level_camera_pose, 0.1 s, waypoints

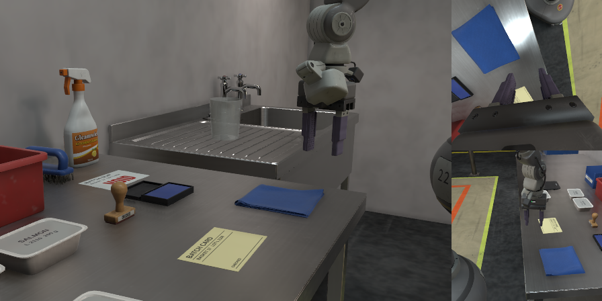R 187 188 873, 0 100 0, 79 0 -62, 49. Camera 340, 0 22 97, 100 -1 0
R547547468500600500579500438049

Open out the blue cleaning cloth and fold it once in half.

R549549477500600501586500449049
